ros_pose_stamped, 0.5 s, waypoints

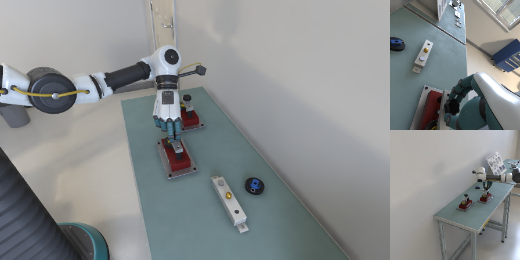R 515 -427 117, 0 0 -100, -73 -68 0, 26, tips 16 25 124, 24 66 125, 6 67 124, -10 42 56, -22 42 51. Base. Camera 147 -814 548, 61 50 -62, 64 -77 0
pose: {position: {x: 0.5150, y: -0.4271, z: 0.1170}, orientation: {x: 0.917, y: -0.398, z: 0.000, w: 0.002}}
gripper: {position: 0.0261}
thumb: {thumb_x: 0.0161, thumb_y: 0.0253, thumb_z: 0.1243}
index: {index_x: 0.0241, index_y: 0.0662, index_z: 0.1250}
middle: {middle_x: 0.0058, middle_y: 0.0667, middle_z: 0.1241}
ring: {ring_x: -0.0099, ring_y: 0.0420, ring_z: 0.0562}
little: {little_x: -0.0218, little_y: 0.0421, little_z: 0.0509}
base: {forward: 0.0000, left: 0.0000, turn_left: 0.000}

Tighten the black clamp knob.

pose: {position: {x: 0.5134, y: -0.4262, z: 0.1169}, orientation: {x: 0.894, y: -0.449, z: -0.003, w: -0.001}}
gripper: {position: 0.0113}
thumb: {thumb_x: 0.0161, thumb_y: 0.0382, thumb_z: 0.1213}
index: {index_x: 0.0232, index_y: 0.0602, index_z: 0.1240}
middle: {middle_x: 0.0058, middle_y: 0.0625, middle_z: 0.1231}
ring: {ring_x: -0.0100, ring_y: 0.0426, ring_z: 0.0556}
little: {little_x: -0.0211, little_y: 0.0413, little_z: 0.0514}
base: {forward: -0.0002, left: 0.0001, turn_left: 0.000}
